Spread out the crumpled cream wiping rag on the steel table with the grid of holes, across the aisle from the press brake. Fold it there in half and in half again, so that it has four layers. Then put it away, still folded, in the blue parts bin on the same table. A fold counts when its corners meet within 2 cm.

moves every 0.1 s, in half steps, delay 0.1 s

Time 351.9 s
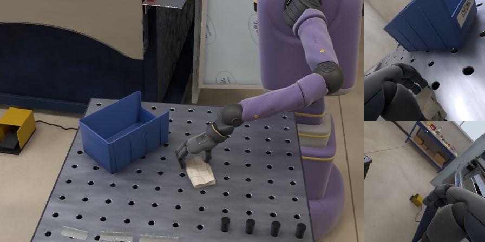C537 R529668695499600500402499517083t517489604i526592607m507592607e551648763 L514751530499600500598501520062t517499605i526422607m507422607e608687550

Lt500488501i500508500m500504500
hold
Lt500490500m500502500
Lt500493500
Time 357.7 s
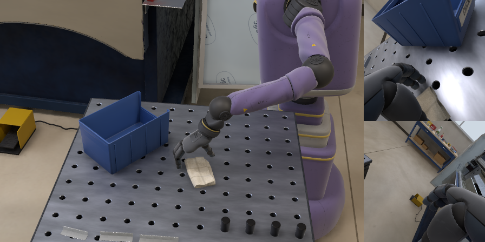C537 R529668695499600500402499517083t517489604i526592607m507592607e551648763 L515747530518598504596482520083t517511604i526407606m507407606e599681549

L522454506494500524500
L514470505497500519500m500501500
hold
hold
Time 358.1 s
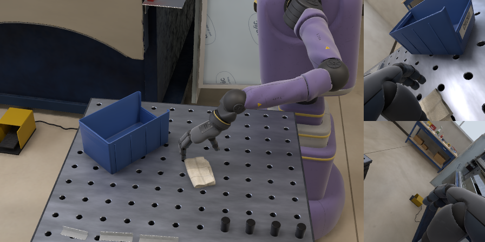C537 R530667695499600500402499517083t517489604i526592607m507592607e551648763 L517740530505600501598495520083t517511604i526408606m507408606e610684550

hold
L509502484497500513500t500493502i500507500m500507500e519518506
L516508466495500527500t500488502i500512500m500512500
L518516465495500527500t500488501i500512500m500512500
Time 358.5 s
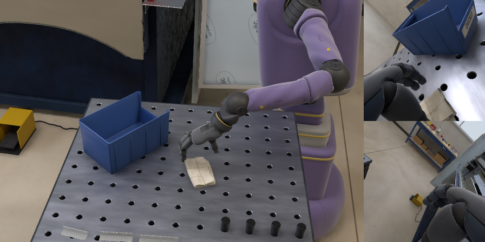C537 R529668695499600500401499517083t517489604i526592607m507592607e551648763 L518741528498600500598502520081t517508605i526411607m507411607e612686550

L513520474496500520500t500495501i500501500m500499500
L506524487498500511500t500496500i500502500m500501500
L503526497i500505500m500505500
L502522501t500498499i500505500m500505500
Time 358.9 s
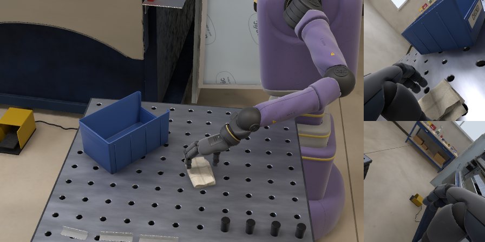C537 R529668695499600500402499517083t517489604i526592607m507592607e551648763 L520747523486599497597514519066t517499606i526418607m507418607e617691552

L502516501t500498499i500504500m500504500
Lt500498500i500502500m500501500
L504504501t500492501i500505500m500503500
Lt500488501i500508500m500505500
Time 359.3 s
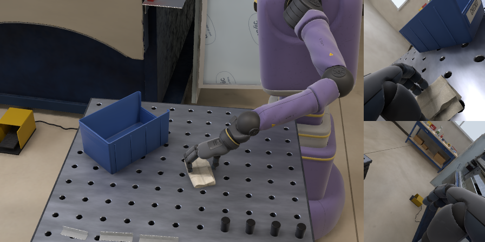C537 R530668695499600500401499517083t517489604i526592607m507592607e551648763 L519749523486599498597514519059t517498605i526423607m507423607e616691552

Lt500498500i500500499m500500499
Li500505500m500505500
Li500505500m500505500
Li500504500m500504500
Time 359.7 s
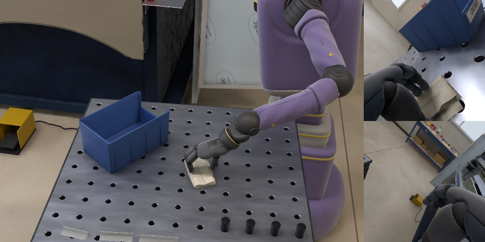C537 R529668695499600500401499517083t517489604i526592607m507592607e551648763 L519749523486599498597514519052t517495606i526428606m507428606e615691552

Li500504500m500504500
hold
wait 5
L506490502
L506478502
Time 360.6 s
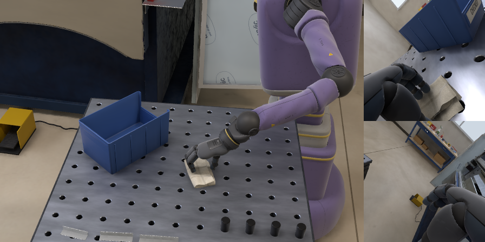C537 R529668695499600500402499517083t517489604i526592607m507592607e551648763 L519749523486599498597514519047t517495606i526433606m507433606e615691552

L503468503
L502470501
L502480501
hold
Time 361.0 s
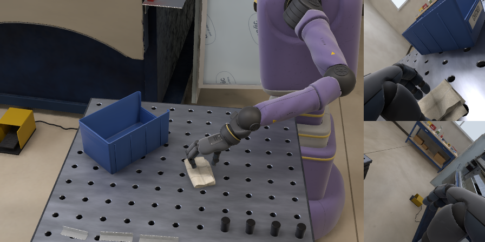C537 R529668695499600500402499517083t517489604i526592607m507592607e551648763 L520745523486599497597514519047t517495606i526433606m507433606e617690552

hold
hold
L502494501501486498500t500488500i500504500m500504500e502502501
L502492501501470498500t500496500i500502500m500501500
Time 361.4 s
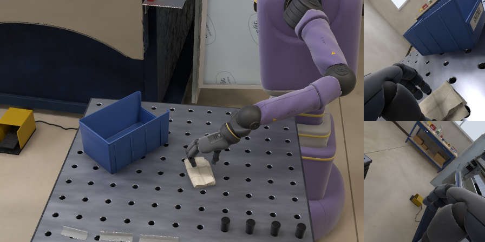C537 R529668695499600500402499517083t517489604i526592607m507592607e551648763 L519744523486599497597514521047t517495606i526433606m507433606e617690552

L499492502504466498500t500496500i500503500m500503500
L499492502504466498500t500496500
L500492500503466497500
L500492500503466497500t500495500
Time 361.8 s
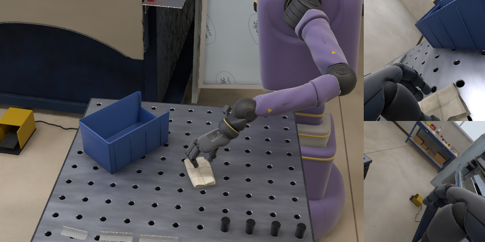C537 R529668695499600500402499517083t517489604i526592607m507592607e551648763 L519743523488599496589512545036t517488606i526437606m507437606e617689552

L499492502503466497500t500498500i500501500
L500492500503464497500t500495499i500504499m500502499e484510500
L500492500504466498500t500498500i500499500m500499500
L500492500504466498500i500499500m500499500
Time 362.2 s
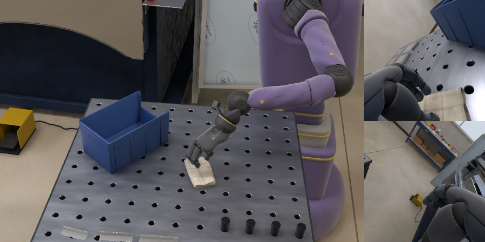C537 R529668695499600500402499517083t517489604i526592607m507592607e551648763 L519742522491599496574510567030t517483605i526438606m507438606e615690552

L500492500503466497500
L497492500503466497500
L500492500503466497500
L500492500503466497500e469496496
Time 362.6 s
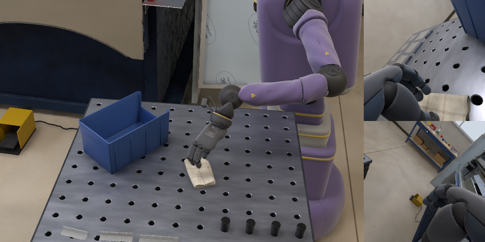C537 R529668695499600500402499517083t517489604i526592607m507592607e551648763 L518741522493600496554507584031t517483606i526437606m507437606e611690551

L500492500503466497500
L500492500503466497500
L500490500503466497500e463468494
L500490500503466497500e460460494
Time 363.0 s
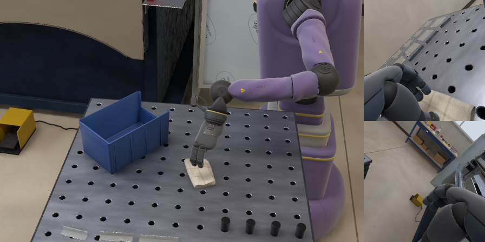C537 R529668695499600500402499517083t517489604i526592607m507592607e551648763 L517740521496600497531504595031t517483606i526437606m507437606e604688550

L500490500503466497500e456462496
L498490499503466497500e456468499
L498492499503466497500e456476501
L500492500504466498500e458480503
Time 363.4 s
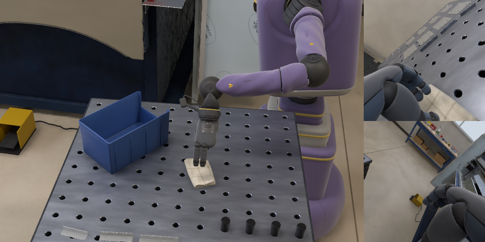C537 R529668695499600500402499517083t517489604i526592607m507592607e551648763 L517739521498600498505502600031t517483606i526437606m507437606e596681549

L500492500504466498500
L500490500501468498500
L502492501501480498500
hold
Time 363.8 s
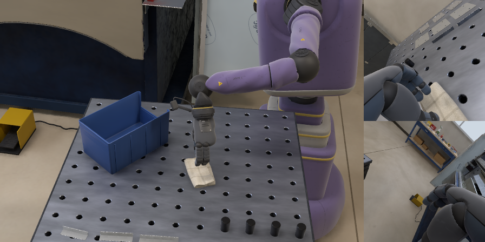C537 R529668695499600500402499517083t517489604i526592607m507592607e551648763 L516737521499600500481500598031t517483606i526437606m507437606e588677550

hold
L504520498t500503500i500497500m500497500
L505542497
L504544498
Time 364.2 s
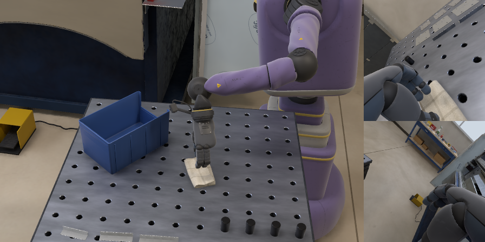C537 R530668695499600500402499517083t517489604i526592607m507592607e551648763 L517741520500600501480499598034t517484606i526435606m507435606e587677550

L503538500
L503528500
L502518501
L503508503
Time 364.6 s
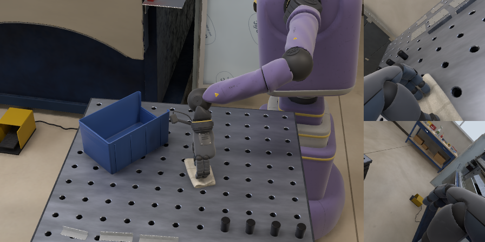C537 R529668695499600500402499517083t517489604i526592607m507592607e551648763 L517749520500600501480499598037t517486606i526434606m507434606e584676551

hold
L503500503500500500500
hold
Lt500494500i500504501m500504501
L503502503
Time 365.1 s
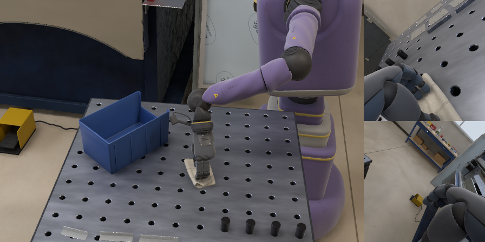C537 R529668695499600500402499517083t517489604i526592607m507592607e551648763 L517750520500600500480500598036t517486606i526434606m507434606e583676551

Lt500494500i500505500m500505500
Lt500495500i500505500m500505500
Lt500495500i500505500m500505500
L504502501i500505500m500505500
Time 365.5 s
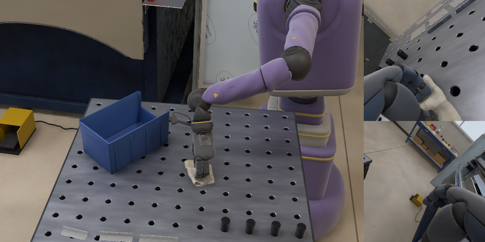C537 R529668695499600500402499517083t517489604i526592607m507592607e551648763 L517750520500600500480500598024t517479606i526440606m507440606e583676551

Lt500496500i500505500m500505500
Lt500496500i500504500m500504500
L503500503t500495499i500504500m500504500
Lt500494499i500504500m500504500
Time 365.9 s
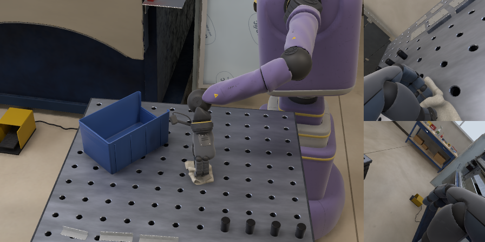C537 R529668695499600500402499517083t517489604i526592607m507592607e551648763 L517750520500600500480500598015t517475606i526445606m507445606e583676551

Li500504500m500504500
Lt500496500i500504500m500504500
L504498501t500496500i500504500m500504500
Lt500496500i500504500m500504500
Lt500495500i500504500m500504500
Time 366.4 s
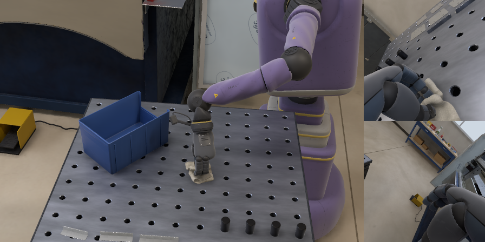C537 R529668695499600500401499517083t517489604i526592607m507592607e551648763 L517750520500600500480500598005t517471606i526451606m507451606e583676551

Lt500497500i500505500m500505500
L503500503t500499499i500505500m500505500
Li500506499m500506499
Li500506499m500506499
Lt501494499i500502499m500501499
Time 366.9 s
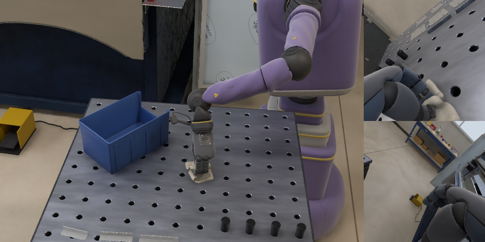C537 R529668695499600500401499517083t517489604i526592607m507592607e551648763 L517750520500600500480500598003t516473606i526454607m507454607e583676551

Lt501489498i500503498m500502499
Li500504497
hold
L504492501i500505498
L504466501
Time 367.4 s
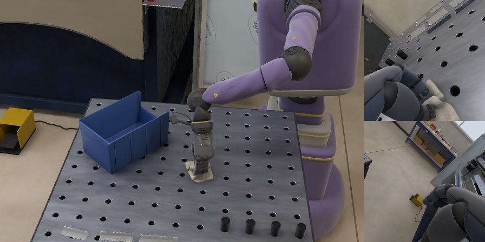C537 R529668695499600500402499517083t517489604i526592607m507592607e551648763 L517750520500600500480500598002t516472606i526455607m507455607e583676551

L503442500
L503430503
L503438503
L502464501
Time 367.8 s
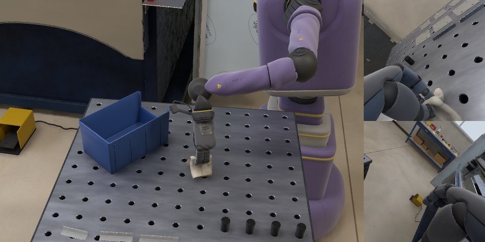C537 R530668695499600500402499517083t517489604i526592607m507592607e551648763 L517738520500600500480500598001t516471606i526455607m507455607e587677550

Li500505498
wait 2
L503496503
L502494504
L491464508500506500500
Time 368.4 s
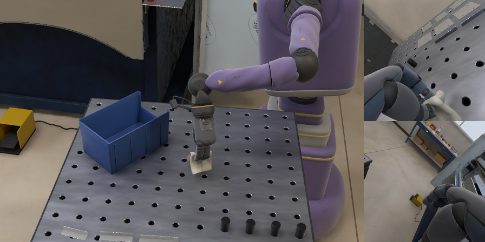C537 R529668695499600500402499517083t517489604i526592607m507592607e551648763 L517736520500600500480500598001t516471606i526454607m507454607e588676550

L477424514500514500500
L470404519500518500500
L470404519500518500500
L463416521499520502500
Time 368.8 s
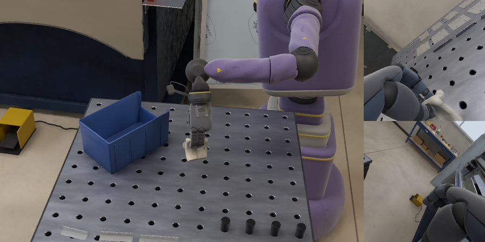C537 R529668695499600500402499517083t517489604i526592607m507592607e551648763 L512723523500600500488500599001t516471606i526454607m507454607e587675550

L456432525499524502500
L449452527498528499500
L444466530500532500500
L440474532499534502500
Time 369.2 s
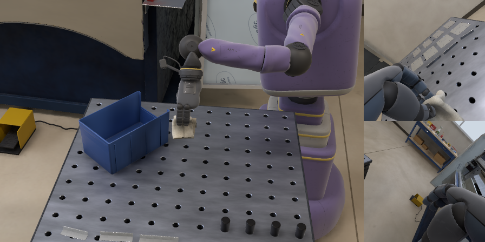C537 R529668695499600500402499517083t517489604i526592607m507592607e551648763 L502708527500600500506500600001t516471606i526454607m507454607e581672552

L440478532499534502500
L440486532502534501500
L441492531502534501500
L441496531502532501500
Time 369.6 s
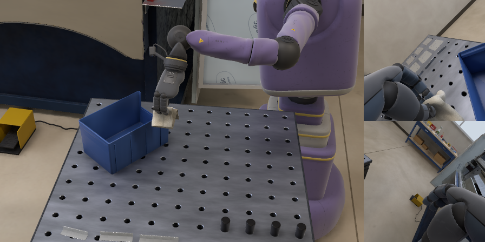C537 R529668695499600500402499517083t517489604i526592607m507592607e551648763 L488705534500600500532500595001t516471606i526454607m507454607e573669554

L440496532502532501500
L440496532502534501500
L443498532500534500500e456486525
L440498532500534500500
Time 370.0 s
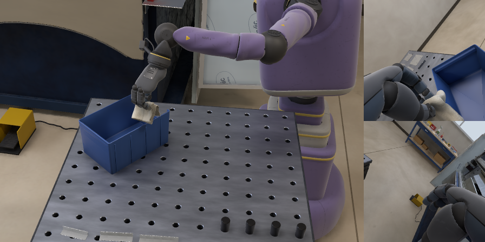C537 R529668695499600500402499517083t517489604i526592607m507592607e551648763 L475705541501600501554498584001t516471606i526454607m507454607e565667559

L441494531502532501500
L462496522502522501500
hold
hold
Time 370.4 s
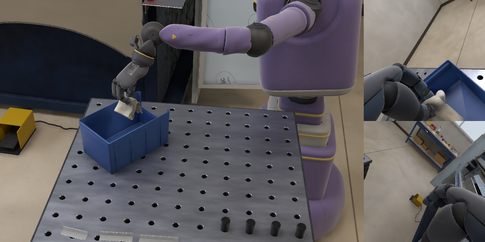C537 R529668695499600500402499517083t517489604i526592607m507592607e551648763 L463705547502600502572497570001t516471606i526454607m507454607e556665564

L504496501
hold
L500502503
L498530506
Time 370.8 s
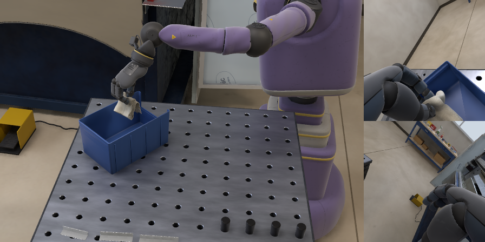C537 R529668695499600500401499517083t517489604i526592607m507592607e551648763 L462705547502600502572497569001t516471606i526454607m507454607e556665564

L495562509
L495578509
L496580507
L500578506499498502500e486524509
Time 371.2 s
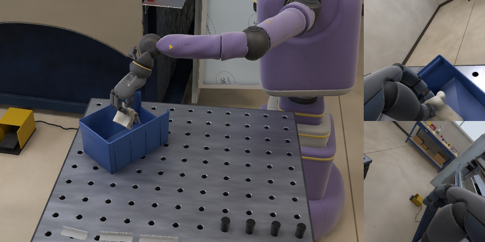C537 R529668695499600500402499517083t517489604i526592607m507592607e551648763 L461718548502600502572497569001t516471606i526454607m507454607e554669565

L505572504e486520509
L505562504500500500500
L505550504501500498500
L505542504505500494500
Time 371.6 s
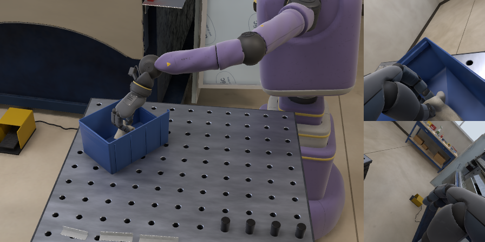C537 R529667695499600500401499517083t517489604i526592607m507592607e551648763 L461734549502600502572497570001t516471606i526454607m507454607e553673566

L505536504509500492500
L503530503515500486500
L502526501517500483500
L500514503511502488500
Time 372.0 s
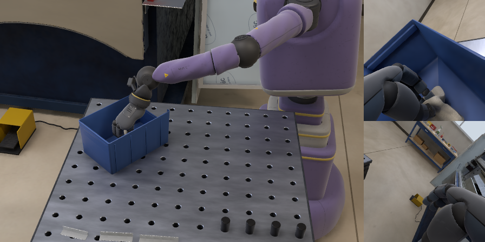C537 R529668695499600500402499517083t517489604i526592607m507592607e551648763 L461744549509599509571487569001t516471606i526454607m507454607e548678571

L503502503
L506496502500500500500
hold
hold
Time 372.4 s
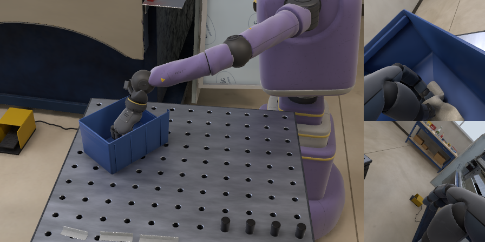C537 R529668695499600500402499517083t517489604i526592607m507592607e551648763 L461746549515598514570480568001t516471606i526454607m507454607e545680575

L504500501499500502500i500504498
L503504503497500503500t501498499i500498499m500496499
Lt501507500i500488500m500489500
L505494504499500502500t501512499i500483499m500487499
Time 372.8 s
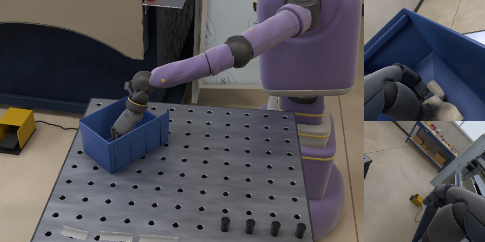C537 R529668695499600500402499517083t517489604i526592607m507592607e551648763 L461747549514598513571481568002t516471606i526454607m507454607e545680574

L506468502t500512500m500488500
L504442501m500492500
L503422503i500496500m500496500
L505410504501500498500
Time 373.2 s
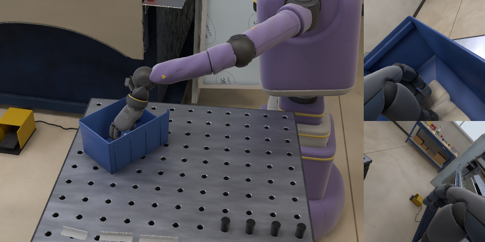C537 R529668695499600500402499517083t517489604i526592607m507592607e551648763 L461741549513598512571482569028t517482606i526438607m507438607e547677572

L506402502e498456499
L509400502503500497500
L522408506
L539420505504500495500
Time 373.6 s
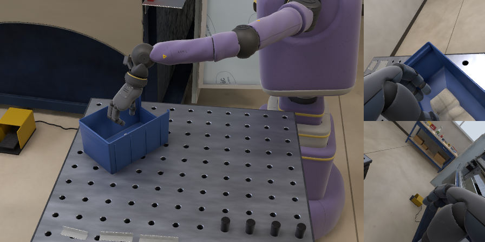C537 R529668695499600500402499517083t517489604i526592607m507592607e551648763 L462721549514598514570481569031t517483606i526436607m507436607e548668570

L553432504505500494500
L557444505505502494500
L539466505
hold
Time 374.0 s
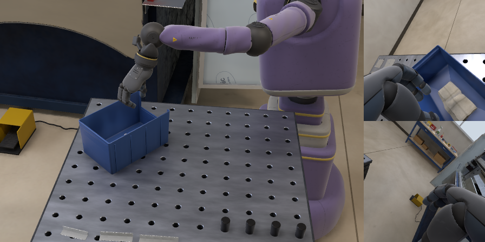C537 R529668695499600500401499517083t517489604i526592607m507592607e551648763 L471707550517597516570476568031t517483606i526436607m507436607e557664564

hold
hold
L481524510507500495500t500497500i500501500m500501500
L460554515512498489500t500493499i500503499m500502499
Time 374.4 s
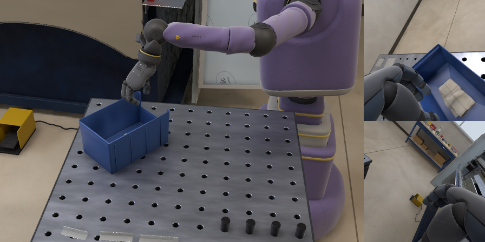C537 R529668695499600500402499517083t517489604i526592607m507592607e551648763 L473705550518597517570475567031t517483606i526436607m507436607e558664563

L460570515509498489500t500497500i500504500m500504500
L477574511505500494500t500496500i500503500m500501500
L493578505t500501500m500502500
L500580503
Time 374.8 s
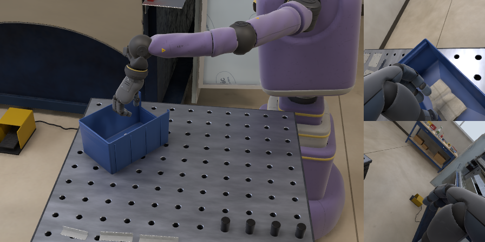C537 R529668695499600500402499517083t517489604i526592607m507592607e551648763 L465720553525594524567465566024t517479606i526440606m507440606e545669573

L502582501
L503576503
L504546501
hold
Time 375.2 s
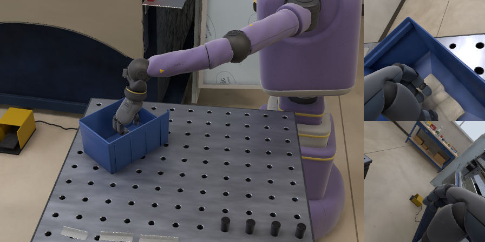C537 R529668695499600500402499517083t517489604i526592607m507592607e551648763 L465739553525594524567465565024t517480606i526440606m507440606e543677576

L505496504
hold
L503498503
L505508504498500499500
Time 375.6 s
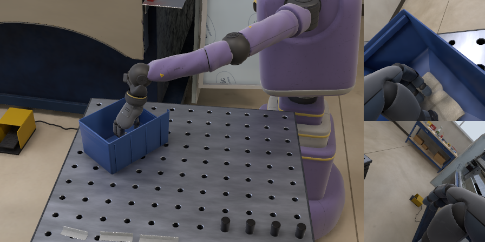C537 R529668695499600500402499517083t517489604i526592607m507592607e551648763 L465741553525594524567465565024t517480606i526440606m507440606e543679576

L508518507497500497500
L506518505
L505514504
L506510502
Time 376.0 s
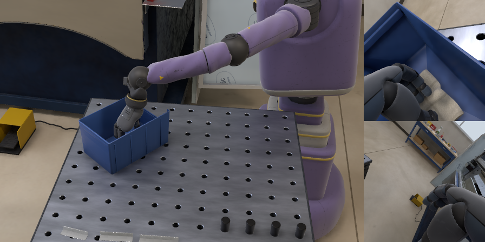C537 R529668695499600500402499517083t517489604i526592607m507592607e551648763 L465745553526594523567465566024t517480606i526440606m507440606e542680577

L505508504
hold
L505498504
hold
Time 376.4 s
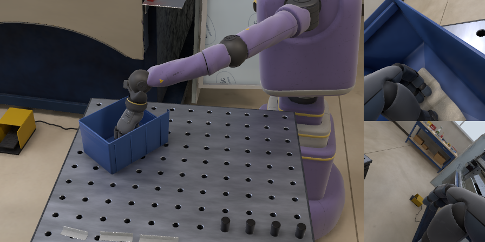C537 R529668695499600500402499517083t517489604i526592607m507592607e551648763 L465747553526594523567465566024t517480606i526440606m507440606e542682578

hold
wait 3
L506494502
hold
hold
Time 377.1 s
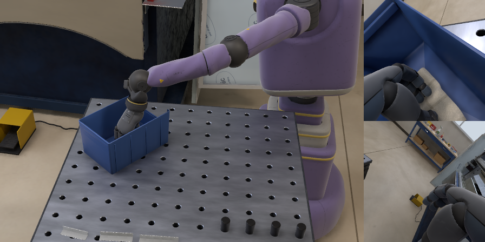C537 R529668695499600500402499517083t517489604i526592607m507592607e551648763 L465747553526594523567465566024t517480606i526440606m507440606e542682577

hold
L505500504
L503502503
L490498499
L483494501
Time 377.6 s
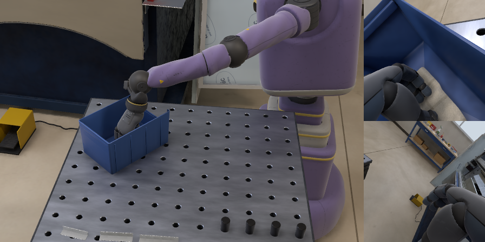C537 R529668695499600500402499517083t517489604i526592607m507592607e551648763 L465748553526594523567465566024t517480606i526440606m507440606e542682578

L491496508
hold
hold
Le504500495
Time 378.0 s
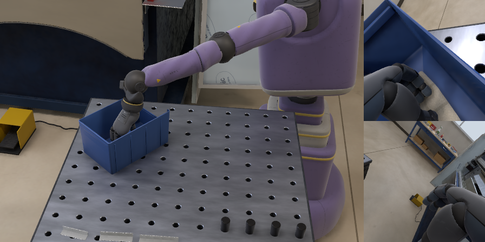C537 R529668695499600500401499517083t517489604i526592607m507592607e551648763 L462748553526594523567465566024t517480606i526440606m507440606e535685589

L507496504e504498493
Le503500497
hold
hold
